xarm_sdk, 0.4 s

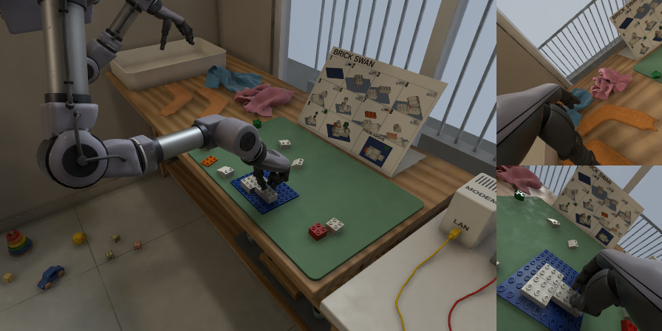R 345 -372 60, 0 1 -100, 100 0 0, 8, tips 15 33 124, 21 56 126, 5 56 126, -11 40 66, -27 38 59. L 414 279 262, 0 0 -100, -100 0 0, 96, tips 15 12 123, 26 -105 124, 5 -106 125, -16 -106 122, -40 -102 103. Base. Camera -88 -905 631, 46 66 -60, 82 -57 -1
right.set_servo_cartesian([345.2, -372.5, 59.8, 179.8, -0.8, 90.2])
right.set_gripper_position(67)
right.move_thumb(14.9, 33.5, 124.3)
right.move_index(21.2, 55.8, 125.7)
right.move_middle(5.0, 56.2, 125.5)
right.move_ring(-11.3, 39.9, 65.9)
right.move_little(-27.0, 37.6, 59.4)
left.set_servo_cartesian([414.4, 279.4, 262.1, -180.0, -0.1, -89.8])
left.set_gripper_position(850)
left.move_thumb(15.0, 12.0, 123.1)
left.move_index(25.9, -105.5, 124.4)
left.move_middle(5.0, -106.3, 125.3)
left.move_ring(-16.1, -106.3, 121.7)
left.move_little(-39.7, -102.1, 103.2)
base.move(0.0, 0.0, 0.0)

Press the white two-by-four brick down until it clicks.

right.set_servo_cartesian([345.2, -372.4, 58.3, 179.8, -0.8, 90.2])
right.set_gripper_position(26)
right.move_thumb(14.9, 37.3, 124.3)
right.move_index(21.2, 55.8, 124.7)
right.move_middle(5.0, 54.7, 125.0)
right.move_ring(-11.5, 39.9, 66.1)
right.move_little(-27.1, 37.5, 59.5)
left.move_index(25.9, -105.4, 124.4)
left.move_middle(5.0, -106.2, 125.3)
left.move_little(-39.7, -102.0, 103.2)
